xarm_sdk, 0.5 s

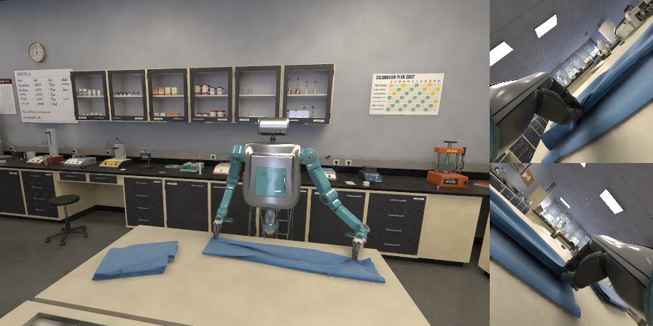R 259 -331 38, 64 0 -76, 76 0 64, 0, tips 15 34 124, 21 49 125, 7 48 126. L 323 494 40, 61 -22 -77, -72 27 -64, 0, tips 17 -34 125, 22 -49 125, 7 -49 125. Base. Camera 1576 92 778, -97 -18 -18, -18 98 1
right.set_servo_cartesian([259.0, -331.5, 38.0, 139.9, 0.1, 90.3])
right.set_gripper_position(0)
right.move_thumb(15.4, 34.3, 124.4)
right.move_index(20.9, 48.6, 125.0)
right.move_middle(6.6, 47.8, 125.6)
left.set_servo_cartesian([323.3, 494.0, 39.9, -140.0, 0.3, -110.0])
left.set_gripper_position(0)
left.move_thumb(17.0, -34.2, 124.6)
left.move_index(22.2, -49.4, 125.4)
left.move_middle(7.5, -49.0, 125.4)
base.move(0.0, 0.0, 0.0)

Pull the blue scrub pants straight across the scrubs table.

right.set_servo_cartesian([241.9, -332.5, 34.5, 139.8, 0.1, 90.3])
right.move_thumb(18.4, 64.2, 111.4)
right.move_index(18.6, 28.0, 114.3)
right.move_middle(5.4, 38.6, 119.3)
left.set_servo_cartesian([321.9, 495.2, 36.7, -140.0, 0.3, -110.1])
left.move_thumb(18.7, -64.1, 111.8)
left.move_index(17.9, -28.0, 115.3)
left.move_middle(5.2, -39.2, 119.9)
